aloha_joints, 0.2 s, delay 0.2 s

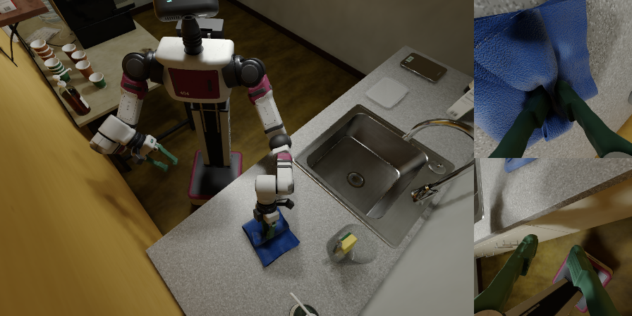R joints 37 21 114 -111 111 41, 400 -68 1076, 14 65 -75, 22 -76 -61, 38. L joints 35 31 82 -159 88 125, 587 304 947, 50 14 -86, 73 47 50, 6. Torso joints 793. Camera 786 197 1791, -51 -3 -86, -7 100 1
[0.614, 0.547, 1.428, -2.779, 1.528, 2.175, 0.06, 0.640, 0.371, 1.983, -1.932, 1.939, 0.714, 0.38, 0.793]

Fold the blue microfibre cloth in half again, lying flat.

[0.684, 0.582, 1.331, -2.687, 1.580, 2.047, 0.26, 0.640, 0.371, 1.984, -1.932, 1.939, 0.715, 0.38, 0.793]
